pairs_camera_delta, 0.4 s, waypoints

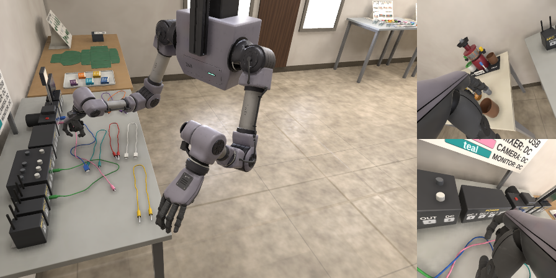R -613 -10 1335, 7 89 45, -89 -15 43, 18, tips 16 23 108, 23 70 110, 5 44 74, -11 40 66, -27 38 59. L -90 203 811, -6 82 57, 66 -40 64, 96, tips 15 12 123, 26 -106 124, 5 -106 125, -16 -106 122, -40 -102 103. Base. Camera 897, 6 -82 -57

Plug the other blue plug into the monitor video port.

R: position x=+37 y=+48 z=-49 rotation rx=+1.5 ry=-20.1 rz=-16.2 index index_x=+0 index_y=+0 index_z=+0 middle middle_x=+0 middle_y=+0 middle_z=+0 ring ring_x=+0 ring_y=+0 ring_z=+0 little little_x=+0 little_y=+0 little_z=+0 | L: rotation rx=+0.1 ry=+0.0 rz=+0.0 thumb thumb_x=+0 thumb_y=+0 thumb_z=+0 index index_x=+0 index_y=+0 index_z=+0 middle middle_x=+0 middle_y=+0 middle_z=+0 little little_x=+0 little_y=+0 little_z=+0 | base forward=+0 left=+0 turn_left=+0.0
